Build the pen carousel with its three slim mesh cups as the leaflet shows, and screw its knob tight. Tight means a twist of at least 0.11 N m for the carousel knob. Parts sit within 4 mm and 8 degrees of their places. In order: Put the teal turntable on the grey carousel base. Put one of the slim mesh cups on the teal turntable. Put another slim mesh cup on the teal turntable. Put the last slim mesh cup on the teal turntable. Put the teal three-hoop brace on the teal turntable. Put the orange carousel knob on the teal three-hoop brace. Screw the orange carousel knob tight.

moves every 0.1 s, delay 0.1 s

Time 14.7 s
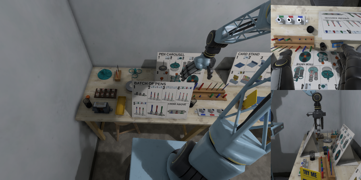C554 R604656395500600500400500507152t500408676i530590678m500590678r470590678e590515305

hold
R500495500
R499487501
R494479502
R486476505
R482480506
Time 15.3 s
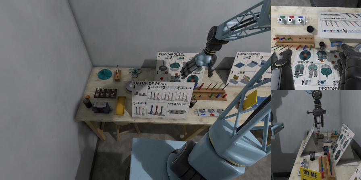C554 R602650396500600500400500507152t500408676i530590678m500590678r470590678e588514303

R481485507
R485490506
R490494504
R495498502
hold
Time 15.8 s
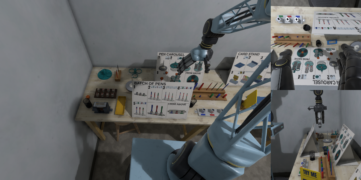C554 R595644398500600500400500507152t500408676i530590678m500590678r470590678e583512302

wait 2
Ri500503499r500503499
Ri500513494r500513494
Ri500520490r500520490
Ri500528483r500528483
Ri500521485r500521485
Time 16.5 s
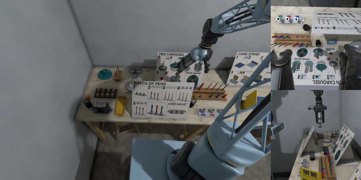C554 R595644399500600500400500507152t500408676i530606671m500590678r470606671e583512302

Ri500511491r500511491
Ri500505496r500505496
hold
Ri500507494r500507494
R493500503500499500500t500504500m500496500
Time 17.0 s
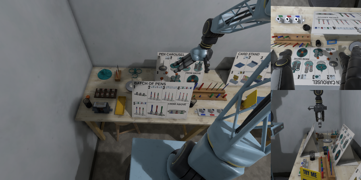C554 R595644399500600500400500507152t500407676i530620661m500590678r470620661e583512302

R482500507500498500500t500507500m500493500
R468501512500497500500t500510500m500491500
R456501516501496500500t500510499m500490499
R448501519501494500500t500510499m500490499
R445501520501493500500t500508500m500490500
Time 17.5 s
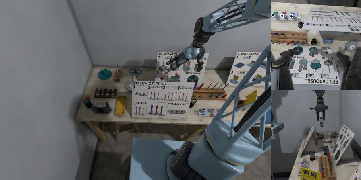C554 R583644403500600500400500503138t500418676i530625657m500579678r470625657e581512305

R446502520501493500500t500507500m500490500
R447502520501493500500t500506500m500489500
R448502520502493501500t500507500m500489500
R447502521502493501500t500507500m500489500
R447503519502492501500t500508500m500489500
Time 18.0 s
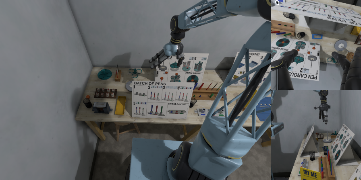C554 R554645414500600502400500490111t500428676i530625657m500563678r470625657e575516315

R445504519502491500500t500508500m500488500
R445505518501491500500t500509500m500488500
R447506520501492501500t500509499m500488500
R447509520502492501500t500509499m500489500
R446511520502491501500t500509500m500489500
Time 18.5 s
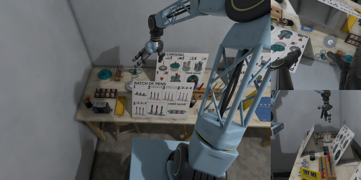C554 R526647424499600503403500475083t500439676i530625657m500546678r470625657e567522328

R445513519502491501500t500509500m500495500
R446514520502491501500t500510500m500495500
R448515520502491501500t500511500m500495500
R448516519502491501500t500512500m500496500
R448519519502491501500t500512500e478528528
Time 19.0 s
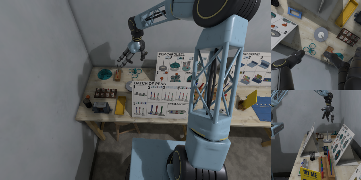C554 R495655435497600505409500458056t500454676i530625657m500534678r470625657e553536347

R449520519502492501500t500502500m500495499
R450521519502492501500t500508498i500497503m500485496r500497503
R451522519502492501500t500502500i500500499m500501500r500500499
R451523518502492501500t500502500i500500499m500502501r500500499
R452525517502492501500t500502501i500502498m500508502r500502498
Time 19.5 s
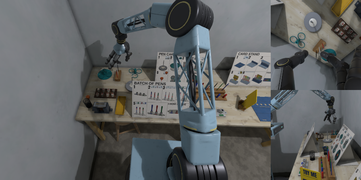C554 R471665444496600506416500447038t500464675i530623659m500524676r470623659e542549358

R452525518502492502500
R452525520502492502500
R452524521502493501500
R450524519502493501500
R451524518502494501500
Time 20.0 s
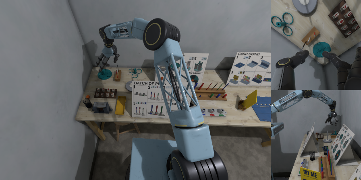C554 R442679455493600507425499434043t500465676i530625657m500532678r470625657e519576369

R454526518502494501500
R462528516502495501500
R472530511502497501500
R486523507
R496513504
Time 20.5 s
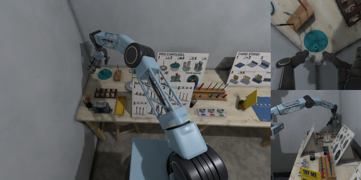C554 R423693462492599507430499428043t500465676i530625657m500532678r470625657e502600371

R501504502
hold
hold
R501499500500499500500
hold
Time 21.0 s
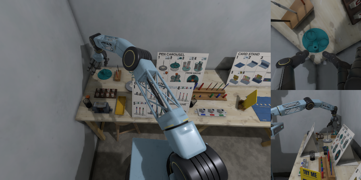C554 R422695462491599508430500428043t500465676i530625657m500532678r470625657e502601371

R500502500
R500512500
R500523499
R501530499
R501528500t500502500m500498500
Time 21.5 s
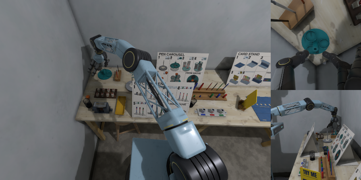C554 R422702462491599508431500428043t500465676i530625657m500532678r470625657e501605371

R501519500t500506500m500495500
R500510500t500509500m500492500
Rt500511500m500490500
R501501500t500512500m500489500
Rt500502500m500499500
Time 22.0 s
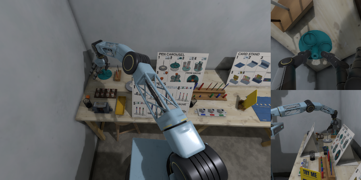C554 R422709462491599508431500428025t500475676i530625657m500523678r470625657e501608372

Rt500505498i500498502m500494498r500498502
Rt500508497i500493506m500486495r500493506
Rt500513495i500493506m500480492r500493506
R500497500i500492506r500492506
R500487500t500513495i500492506m500482493r500492506
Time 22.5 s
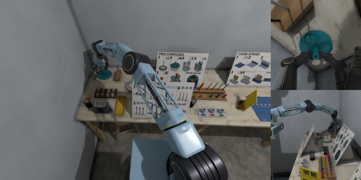C554 R423709462491599508431500428017t500478675i530620661m500519677r470620661e501608372

R500475500i500492506r500492506
R501460499i500492505r500492505
R503451498i500492505r500492505
R509447497i500492505r500492505e516464497
R516448495500500500500i500492505r500492505e523460498
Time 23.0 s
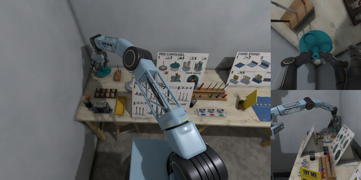C554 R423695462491599508431500428017t500479675i530608670m500519677r470608670e503599371

R524451491i500492504r500492504
R530454487
R536459485
R540465484i500496501r500496501
R545473481
